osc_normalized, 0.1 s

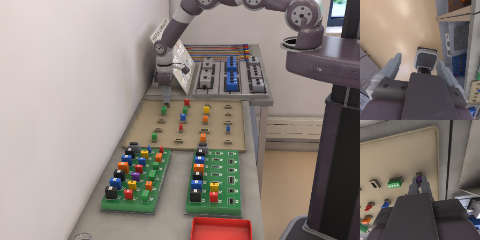R 163 -684 40, 0 0 -100, -87 -49 0, 12. L 523 194 193, 0 0 -100, 0 -100 0, 94. Base. Camera 1205 176 644, -70 -54 -46, -59 81 -4

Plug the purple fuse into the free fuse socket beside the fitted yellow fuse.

[0.018, 0.017, 0.102, 0.000, 0.000, 0.000, 1.00, 0.000, 0.000, 0.000, 0.000, 0.000, 0.000, -1.00, 0.000, 0.000, 0.000]
